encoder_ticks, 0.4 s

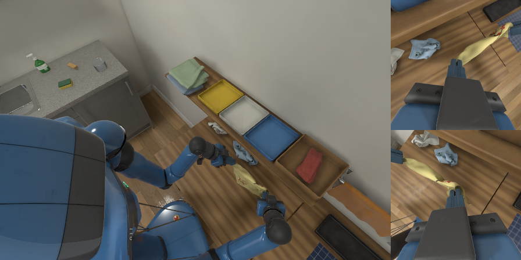R joints 0 20 122 37 -111 -34, 547 -91 275, 37 56 -74, 84 -55 0, 2. L joints -8 8 140 13 -107 -10, 498 105 274, 60 -31 -74, -46 -89 0, 2. Torso joints 659. Base. Camera 260 -185 1138, 15 52 -84, 91 -41 -9
2048,2278,3432,2467,785,1664,2,1952,2142,3641,2196,830,1933,2,659,0,0,2048

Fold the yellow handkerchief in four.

2048,2278,3432,2467,785,1664,4,1952,2142,3641,2196,830,1933,0,659,0,0,2048
